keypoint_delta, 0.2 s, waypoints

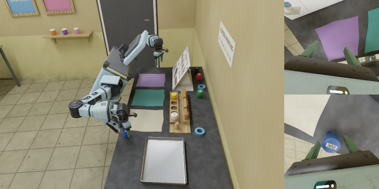R -207 1065 1045, 0 100 0, 54 0 -84, 76. L 88 932 1836, 0 100 0, -59 0 -80, 84. Base. Camera 1112, -5 58 81, 100 9 0

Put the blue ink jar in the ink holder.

R500500500500500500499500500 L500500500 B500500500
